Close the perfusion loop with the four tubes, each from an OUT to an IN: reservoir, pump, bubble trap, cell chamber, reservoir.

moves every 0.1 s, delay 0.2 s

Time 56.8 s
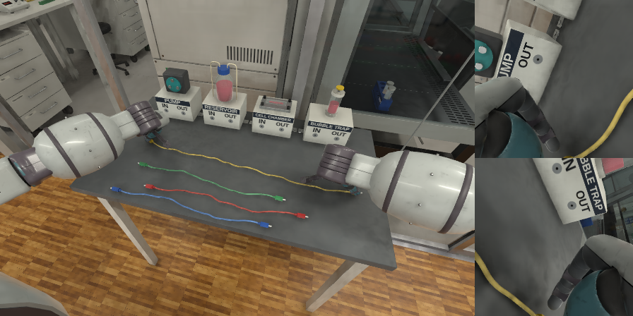C547 R595654361555582482531500595006t521539653i524576655m509554591e638578269 L415654423446582519467500406005t521460653i524424655m509446592e361595302 E519547

R500491500t499495499i499508500 L500492499t499507500i499491500
Rt499493500i499510500 Lt499507500i499489500
Rt500491500i499511500 L500501500t499509500i498489500
Rt500490500i499510500 Lt500508500i499491500
hold
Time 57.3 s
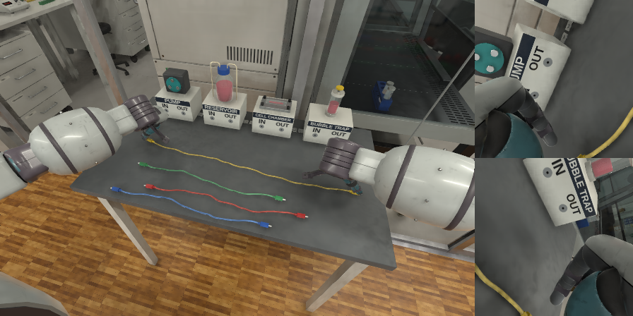C547 R595649361555582482531500595019t521530654i523586655m509554592e639576269 L415650423446582519467501406021t522471653i523413655m509446592e360593302 E519547

Lt500503500
hold
hold
Ri500501500
Rt500494501i499508501
Rt500483502i499520501
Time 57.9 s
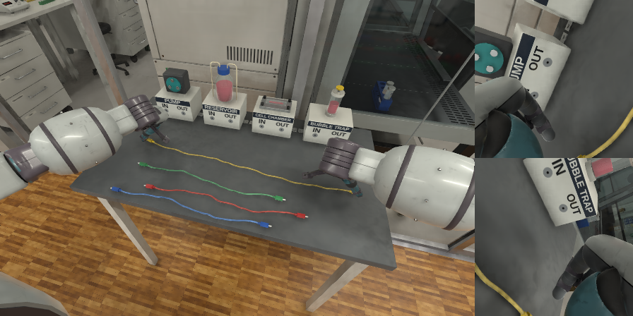C547 R595649361555582482531500595032t521522653i522594655m509554592e639576269 L415650423446582519467500406032t521478653i522406655m509446592e360594302 E519547

Rt500473500i500527499
Rt500472497i501525497
Rt500481497i501516497
hold
hold
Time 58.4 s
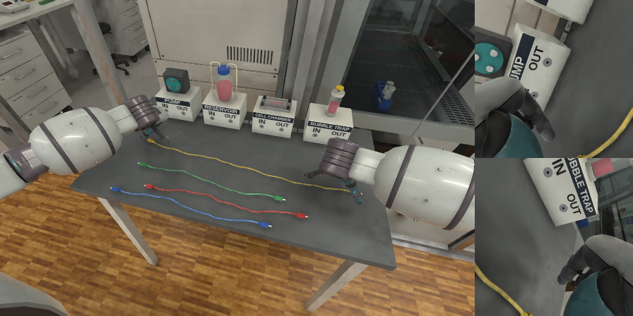C547 R595650361555582482531500595077t521492653i521625654m509554592e639576269 L415650423446582519467500406032t521478653i522406655m509446592e360594302 E519547

hold
Li500499500
Lt500506501i499493501
Lt500517501i499481501
Lt500527500i500471499
Lt500528498i501474497
Lt500520497i501484497
hold
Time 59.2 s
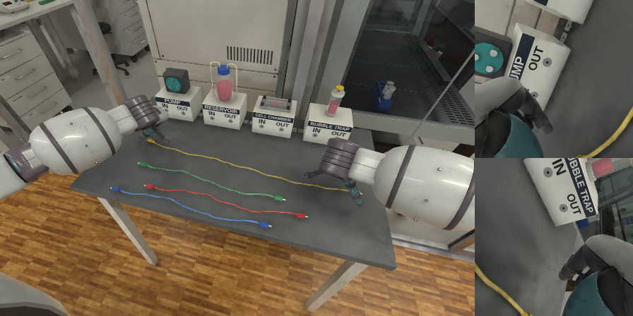C547 R595650361555582482531500595085t521487652i522629653m509554592e639576269 L415650423446582519467500406058t521494655i521386656m509446592e360594302 E519547

hold
hold
Ri500499500 Lt500499500i500501500
Rt500503501 L500500500500501500500i500502501
R500500499500499500500t500504501i500499500 Lt500496501i500504501
